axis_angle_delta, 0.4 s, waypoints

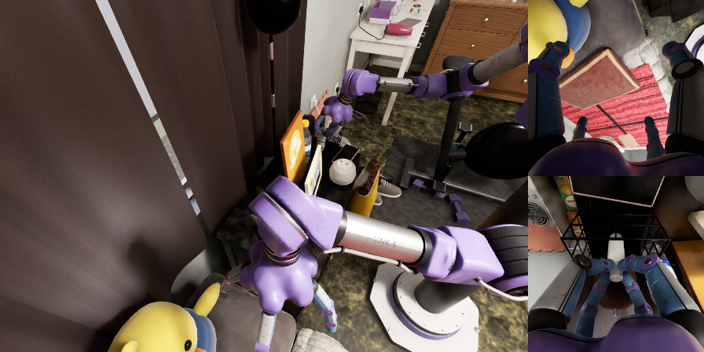R 547 -493 832, 31 -16 -94, 91 33 24, 20, tips 0 -16 177, 17 1 175, 1 23 178, -22 -2 178. L 759 298 1007, 8 19 -98, -24 -95 -20, 195, tips 0 110 179, 110 0 179, 0 -110 179, -110 0 179. Camera 743 452 1568, 7 -67 -74, -100 -4 -6

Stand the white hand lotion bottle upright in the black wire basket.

right position: 0.0 0.0 0.0; gripper: 1.8; thumb: 0.0 0.0 0.0; index: 0.0 0.0 0.0; middle: 0.0 0.1 0.0; ring: -0.1 0.0 0.0
left position: 0.0 0.0 0.0
